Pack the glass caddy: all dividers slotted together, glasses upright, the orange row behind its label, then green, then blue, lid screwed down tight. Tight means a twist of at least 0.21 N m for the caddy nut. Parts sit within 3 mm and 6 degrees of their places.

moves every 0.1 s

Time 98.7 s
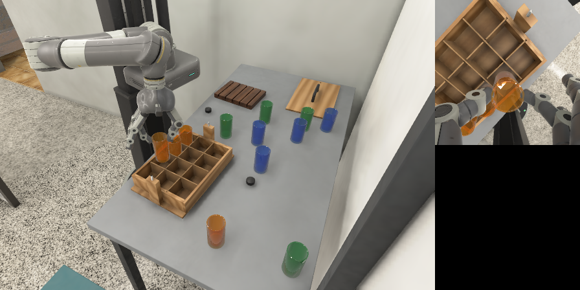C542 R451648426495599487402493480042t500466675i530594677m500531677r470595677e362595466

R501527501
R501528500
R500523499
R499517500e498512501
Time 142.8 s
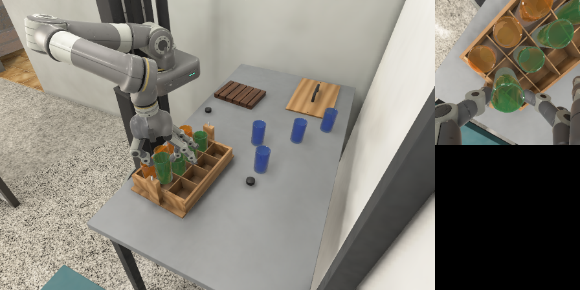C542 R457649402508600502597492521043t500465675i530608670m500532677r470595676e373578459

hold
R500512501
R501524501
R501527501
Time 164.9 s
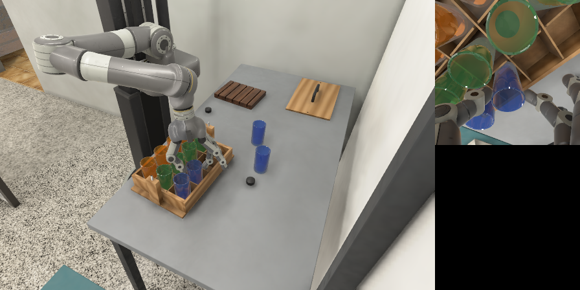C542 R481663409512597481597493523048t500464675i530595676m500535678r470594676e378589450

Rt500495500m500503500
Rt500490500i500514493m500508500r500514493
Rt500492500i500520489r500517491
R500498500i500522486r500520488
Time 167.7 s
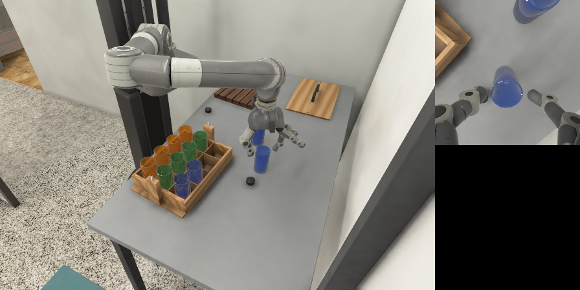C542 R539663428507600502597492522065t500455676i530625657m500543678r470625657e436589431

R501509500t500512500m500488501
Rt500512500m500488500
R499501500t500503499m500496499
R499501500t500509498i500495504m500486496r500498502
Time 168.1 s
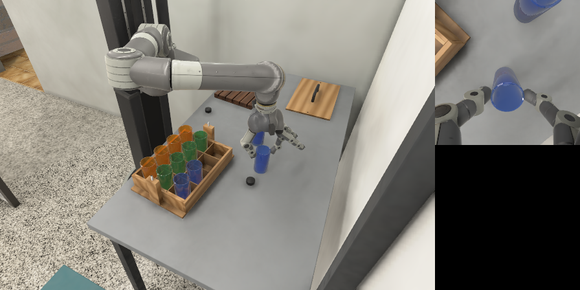C542 R540664428508600501597492522048t500463676i530625657m500535678r470625657e436591431

Rt500518494i500493506m500472490r500494505
Rt500525492i500493506m500464486r500491507
Ri500492506m500466487r500492506
Rt500526492i500492506m500464486r500492506
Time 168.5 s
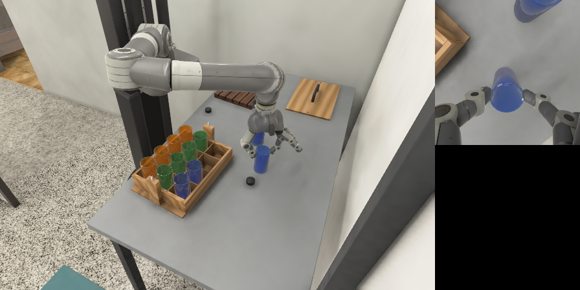C542 R540665428508600501597492522044t500464675i530617664m500532677r470616664e436591431

R499498500i500492506r500492505
R494490500t500525492i500492505r500492505e493497501
R486480499i500492505r500492505e486492502
R475474497i500492505r500492505e476486504
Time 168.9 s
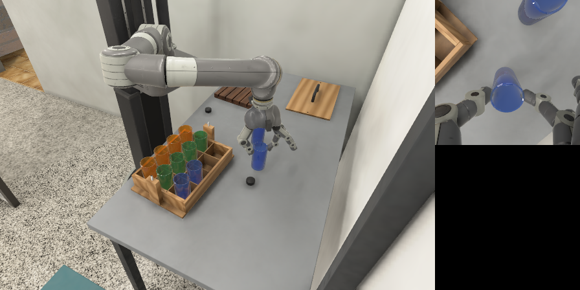C542 R535659428508600501597492522044t500465675i530605671m500532677r470606671e433589431

R466471494i500492504r500492505e467483506
R461473494i500495503r500493504e463484508
R459475495e462485510
R458478495i500497501r500498501
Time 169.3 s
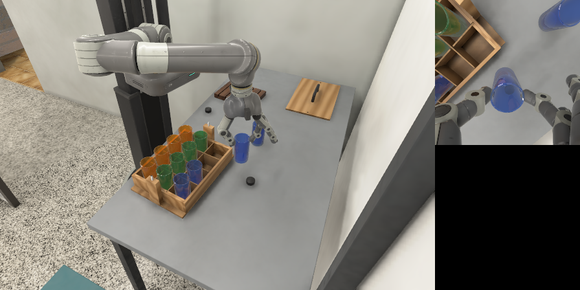C542 R518648425508600501597492522043t500465675i530600675m500532677r470598675e417582434

R457481494i500498500r500499500
R455486495
R454491496i500497501r500499500e460496517
R457499498r500497501e463502516
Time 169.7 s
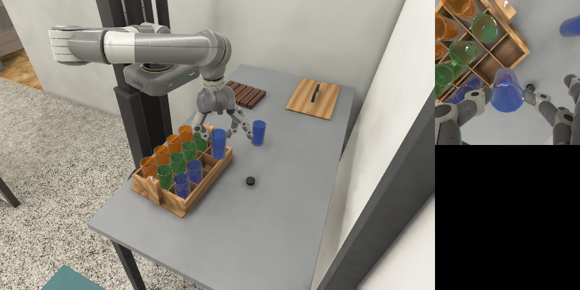C542 R498643423508600501597492522043t500465675i530596675m500532677r470596676e398578442

R464507499
R479513499
R493515499
R499510500
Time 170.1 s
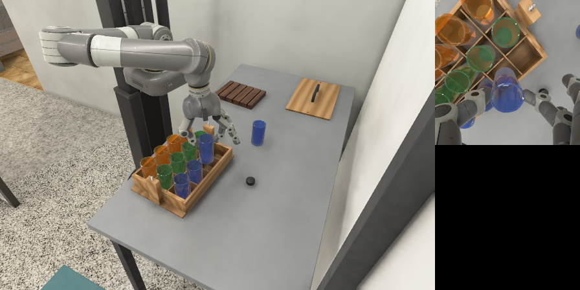C542 R490648423508600501597492522043t500465675i530595676m500532677r470594676e389581445

hold
hold
hold
R500513499
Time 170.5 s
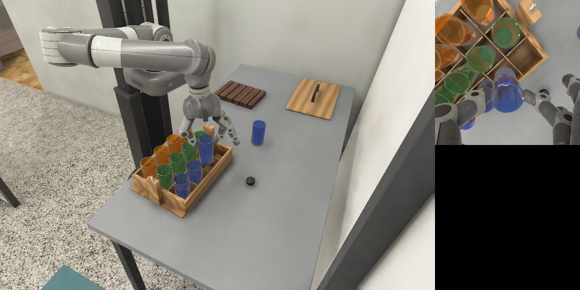C542 R490649423508600501597492522043t500465675i530595676m500532677r470594676e389581445

R499526498e499517496
R499528498
R500524499
R500517500
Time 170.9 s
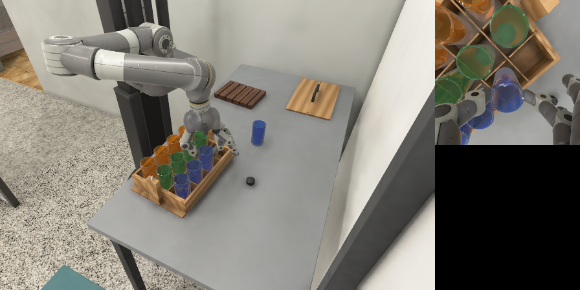C542 R490661422507600502597492522043t500465675i530594676m500532677r470594676e389587444

R500512501
R500505501
R499501501
hold
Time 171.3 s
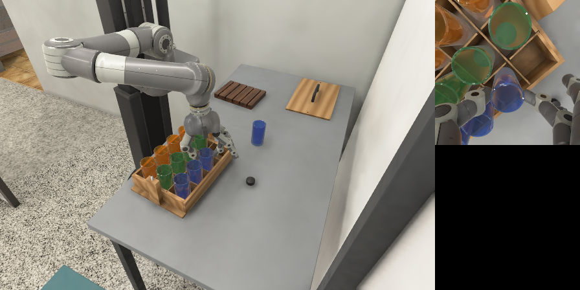C542 R490663423508600501597492522043t500465675i530594676m500532677r470594676e389589444

hold
R500501500t500519495m500472491
Rt500506499m500490498
Rt500499500m500501500
Rt500498500m500502500
Rt500497500m500502500
Rt500496500m500503500
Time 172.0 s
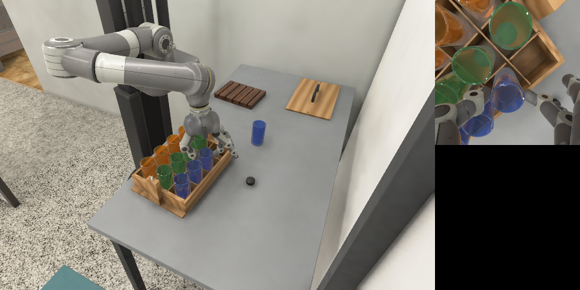C542 R490663423508600501597492522049t500463675i530594676m500535677r470594676e389589444

Rt500491500i500514493m500509500r500515492
Rt500493500i500520489r500517491
R501498500i500520488r500517490
R501486501i500516489r500516489e500495501
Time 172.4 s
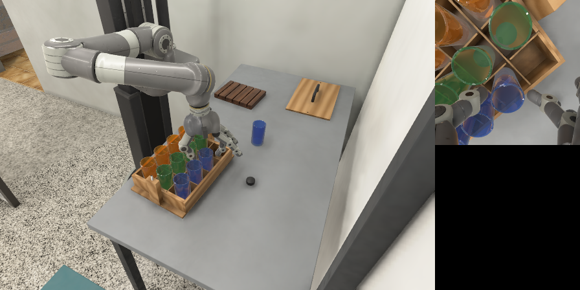C542 R490663423508600501597492522064t500456675i530612667m500543677r470610668e389589444

R502474504t500499501i500511491r500513490e501489502
R509471510i500507494m500500501r500509492e508487499
R519475517i500503497r500505496
R530483524i500503497
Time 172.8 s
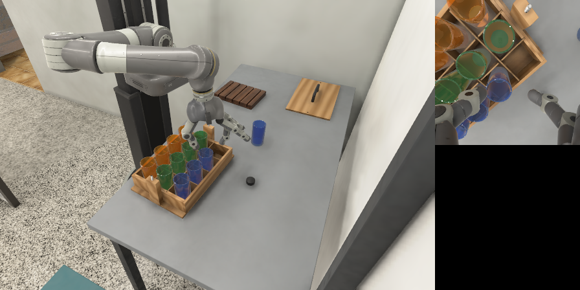C542 R494651427508600501597492522066t500454676i530621661m500544678r470624658e392584443

R536490531i500505496e531496486
R540493534e536501484
R541493533e539498486
R541496534e541499487
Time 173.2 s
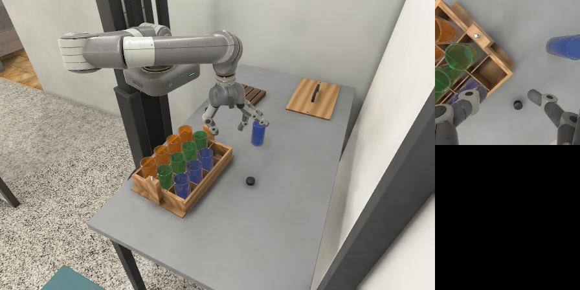C542 R511648441507600501597493522065t500454676i530623659m500543678r470624658e408582437

R540498534e542502488
R538501534e541504490
R536505533e542504493
R536511532e543508494
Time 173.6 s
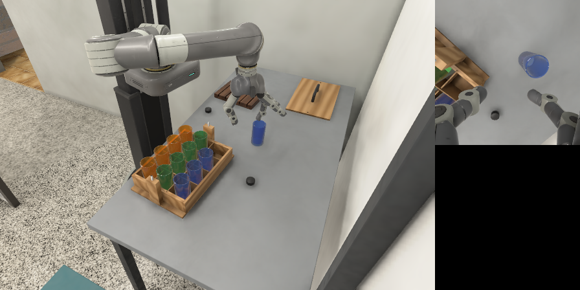C542 R528648456507600501597493522065t500454676i530623658m500543678r470624658e427582433

R535516530e543510496
R528517523e533512497
R517514514
R507508506
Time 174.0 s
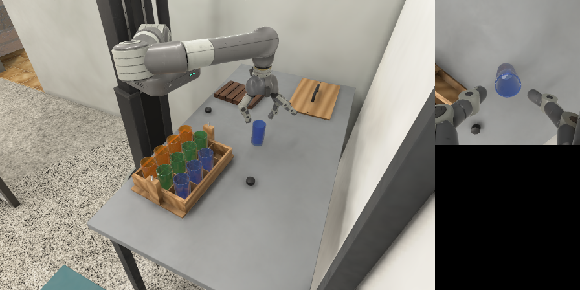C542 R540655466507600501597493522065t500455676i530623658m500543678r470624658e443586432

hold
hold
hold
R500500500
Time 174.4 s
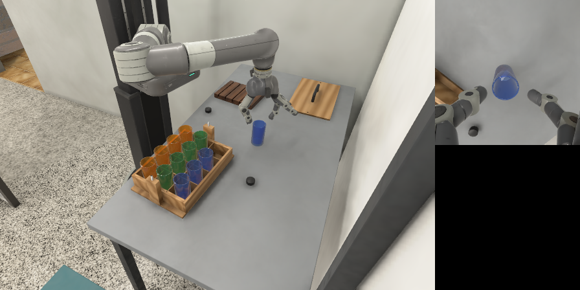C542 R541656467508600501597492522065t500455676i530623658m500543678r470624658e443587432

R500502500
R499510499
R498517498
R499518499
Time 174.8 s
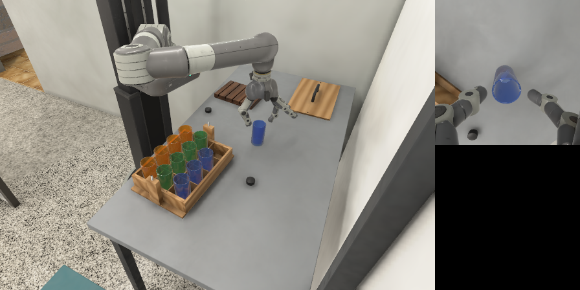C542 R540660466508600501597492522065t500455676i530623658m500543678r470624658e443589431

R500515500t500504500i500501499m500496500
R500509501t500512500m500488500e502509499
R501504500t500512500m500488500e500505499
R500501499t500503499m500495499e501502500
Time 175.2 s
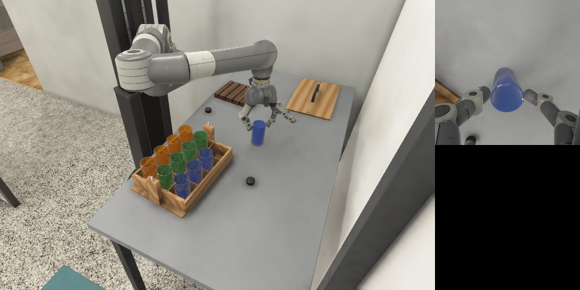C542 R540664466508600501597492522048t500463676i530623659m500534679r470624658e443592431

R500501499t500511497i500499500m500484495r500498502e500500500
R500501500t500518495i500496503m500473491r500494505e500501500
Rt500525492i500493505m500465487r500491507
Ri500494505r500492507
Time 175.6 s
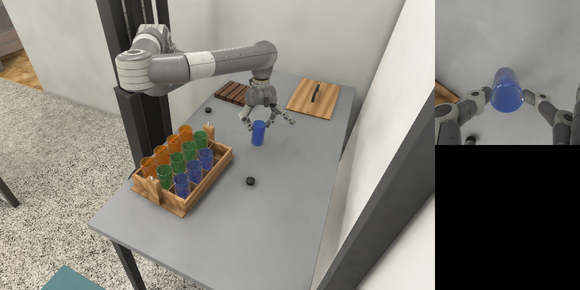C542 R540665466508600501597492522043t500465675i530614666m500531677r470618663e443592431

Rt500525492i500496503m500466487r500492506
R499498499t500523493i500498501m500467488r500492505
R495490497i500498501m500468488r500492505
R490480493t500522494i500497502m500468489r500492505
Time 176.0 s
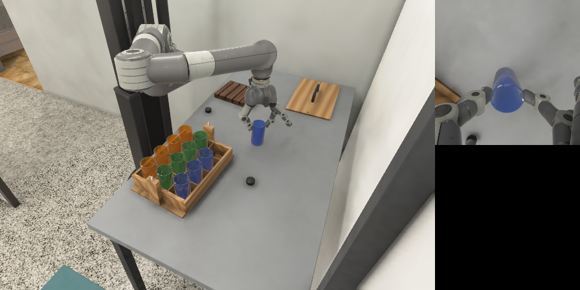C542 R540663466508600501597492522042t500465675i530609670m500531677r470608670e442591431

R481474485i500495503m500469489r500492505
R472472479r500493504e465486503
R466474477t500521494r500496502e459488505
R464477477t500520494i500497501m500470490r500498501e458488507
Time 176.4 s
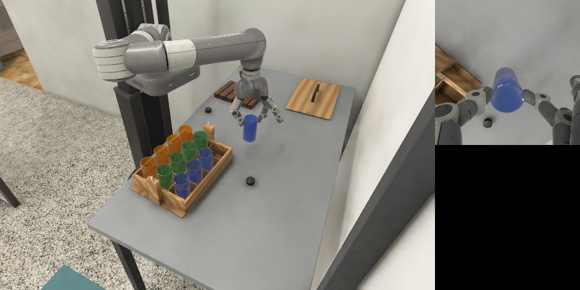C542 R528651457508600501597492522042t500466675i530604672m500531677r470600674e427584432

R463481476i500497501m500471490r500498501e458488510
R462484476i500497502e458489512
R461487475t500519494i500495502e459493513
R461489474i500496502r500499500e460493515
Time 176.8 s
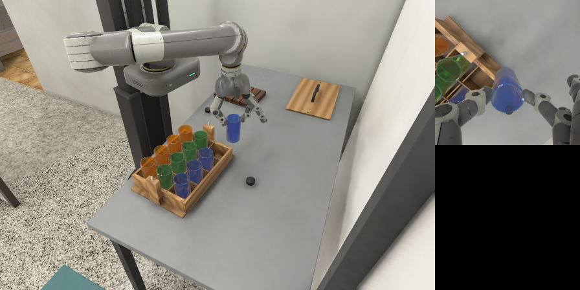C542 R512644447508600501597492522042t500466675i530600674m500532677r470598675e408581437

R464496476i500498501r500499500e465495515
R470503480i500497501m500472491r500498500e471500512
R483511488i500498501r500497501
R494515496
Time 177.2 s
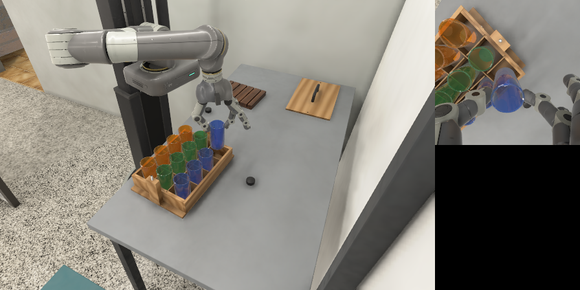C542 R499644438508600502597491522042t500466675i530596676m500532677r470596676e395581442

R500510500i500499500
hold
hold
R500512498
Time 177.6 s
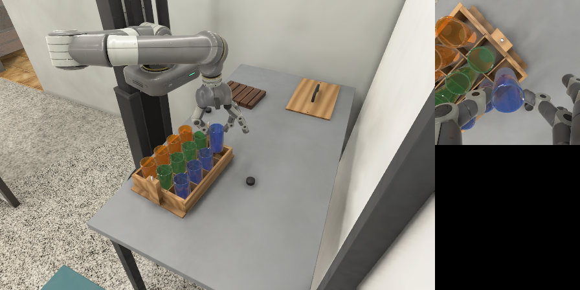C542 R499648438508600501597492522042t500466675i530594676m500532677r470595676e395582442

R500525497e500515496
R501528498e500519495
R501524500
R500519502
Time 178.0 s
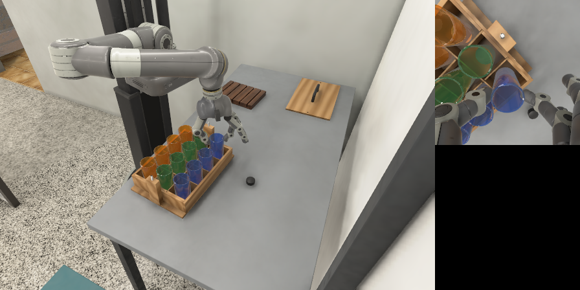C542 R499659437508600502597492522042t500466675i530594676m500532677r470595676e395588440

R499514501
R499507501
hold
hold
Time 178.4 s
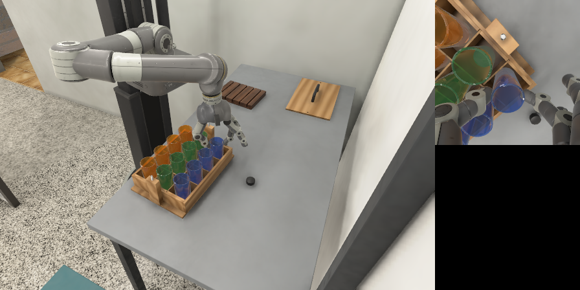C542 R499663438508600501597492522042t500466675i530594676m500532677r470595676e395590440

R501501499t500514496m500478493
R501502499t500505499m500492498
Rt500499500m500501500
Rt500498500m500502500
Rt500497500m500503500
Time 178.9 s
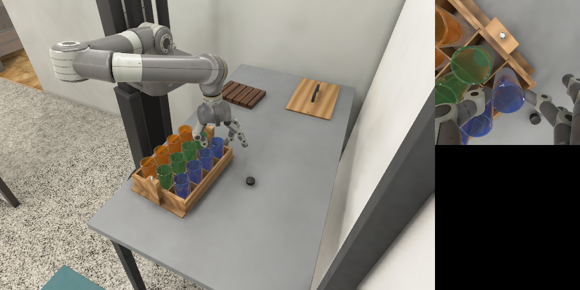C542 R499663437508600501597492522047t500464675i530595676m500534678r470595676e395590440

Rt500496500m500503500
Rt500490500i500514493m500509500r500514492
Rt500492500i500520489r500517491
R500497500i500522486r500517490
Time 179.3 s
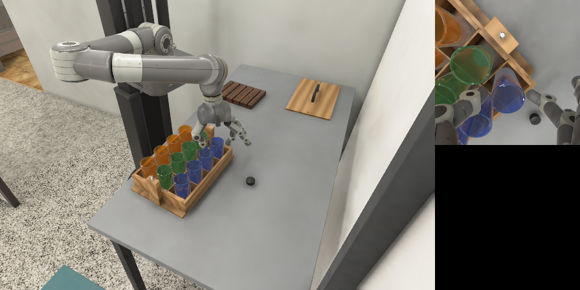C542 R499663437508600501597492522063t500456675i530610668m500542678r470608669e395590440

R500486500i500516489r500514490
R500474500i500511492r500513490e499488503
R499472501i500506495e499489503
R499477501r500506496e500488503
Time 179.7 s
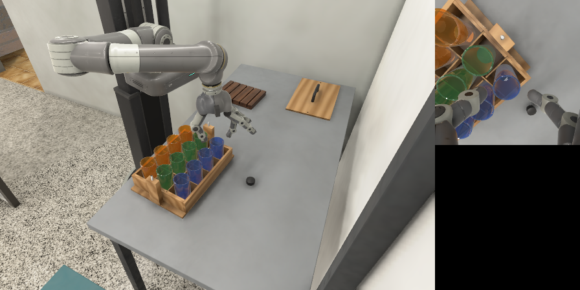C542 R499653437508600501597492522065t500455675i530622659m500543678r470622659e395586441

R500488500i500502498r500503498
R500496500i500504497
R500500500
Ri500502498
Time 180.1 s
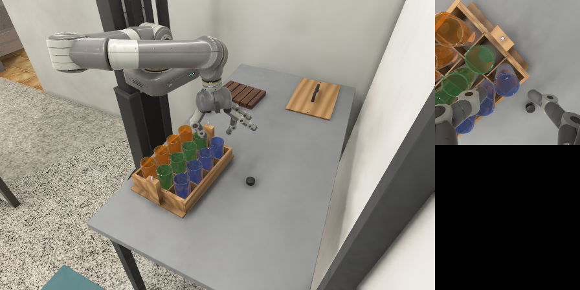C542 R499651437508600501597492522065t500455675i530624657m500543678r470625657e395584441

Rt500499501
Rt500492503i500495504m500507502r500495504
Rt500479505i500485512m500517504r500487510
Rt500463502i500475517m500534502r500475516
Rt500461498i500473516m500535499r500472516
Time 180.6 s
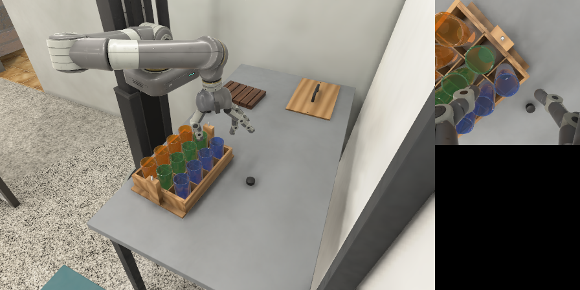C542 R499651437508600501597492522103t500435680i530611668m500562682r470611667e395584441

Rt500475497i500479511
Rt500488497i500489505m500514497
Rt500493497m500508498
Rt500496498
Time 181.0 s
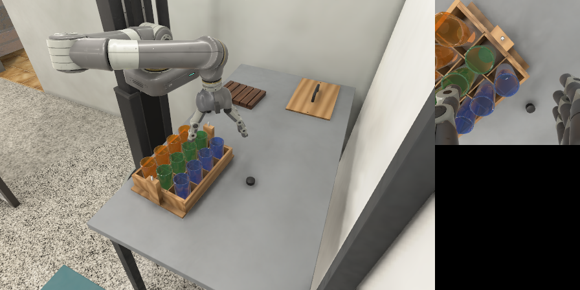C542 R499651437508600501597492522152t500411677i530591678m500588678r470592678e395584441

R501498501500501500500t500501499i500495500m500496500r500495501
R508491507500502500500t500511499i500488500m500488500r500487500
R518484516500503500500t500511500i500489500m500488500r500488500
R528484525500505500500t500510499i500489499m500490499r500490499e528494490
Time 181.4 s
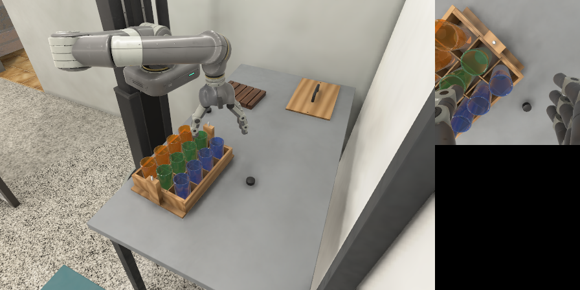C542 R503647441508600501598492519137t500418676i530580679m500579679r470579678e399582440

R535486531500506500500t500507500i500489500m500489500r500489500e537497487
R538490535500506500500t500507500i500489500m500489500r500488500e542497487
R538494538500506500500t500506500i500488500m500488500r500488500e545499488
R538499538501505499500t500507500i500489500m500489500r500488500e547502490
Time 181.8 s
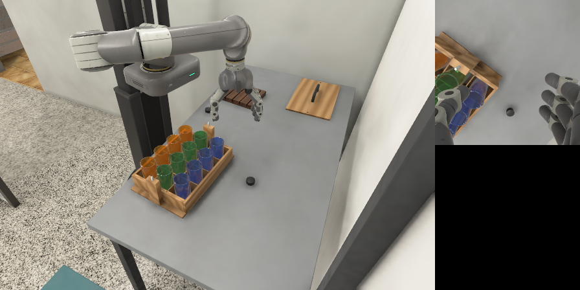C542 R519643456507600500599493510116t500426676i530566678m500565678r470566678e417580435

R539503536501505499500t500508500i500489500m500488500r500488500e548504492
R538506535500505499500t500509500i500488500m500488500r500488500e550505495
R539506536500505499500t500509500i500488500m500488500r500488500e552504498
R538504536500505499500t500510499i500488500m500488500r500488500e551504501
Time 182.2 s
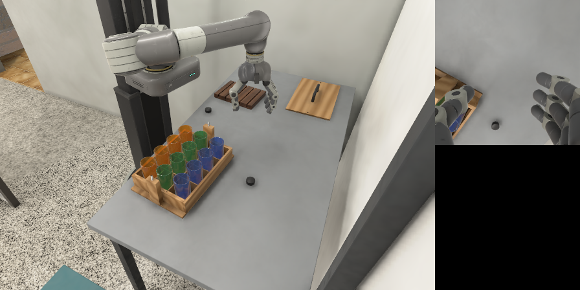C542 R536645472508600499600492501093t500435676i530552678m500551678r470551678e440581433

R537504536501506499500t500511499i500488500m500488500r500488500e552504505
R537504536501506499500t500511500i500488500m500488500r500488500e549504507
R536504536500505499500t500511500i500488500m500488500r500488500e549505510
R537505536500505499500t500512500i500488500m500488500r500488500e550505514
